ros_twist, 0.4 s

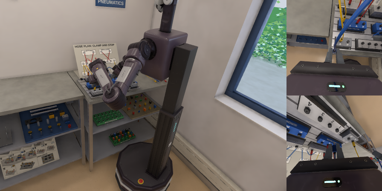R 417 57 968, 52 23 -82, -43 90 -2, 13. L 403 243 979, 54 -21 -82, -34 -94 1, 11. Base. Camera -458 1032 1612, 43 -75 -51, -82 -56 14

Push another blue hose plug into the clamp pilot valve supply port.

right_twist: {linear: {x: -0.026, y: 0.032, z: -0.067}, angular: {x: 0.02, y: 0.01, z: -0.02}}
right_gripper: {position: 0.000}
left_twist: {linear: {x: 0.002, y: 0.018, z: 0.005}, angular: {x: 0.00, y: 0.00, z: 0.00}}
left_gripper: {position: 0.000}
cmd_vel: {linear: {x: 0.000, y: 0.000}, angular: {z: 0.000}}
